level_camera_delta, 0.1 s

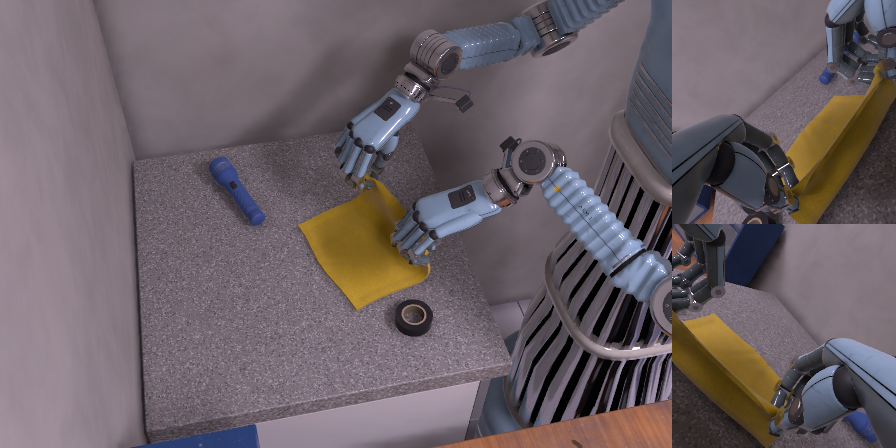R 61 989 997, 2 100 1, -77 2 -63, 3, tips 17 81 125, 24 100 127, 6 102 127, -11 97 122, -28 100 106. L 147 989 833, 3 100 0, 99 -3 13, 3, tips 17 -80 125, 24 -99 127, 7 -100 127, -11 -96 122, -27 -99 106. Camera 1935, 0 75 67, 100 0 0

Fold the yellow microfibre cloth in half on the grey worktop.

R471489486503501497497t500503499i500498500m500499500r500500500l500500500 L469490484501500496499t500499500i500501500m500500500r500500500l500500500
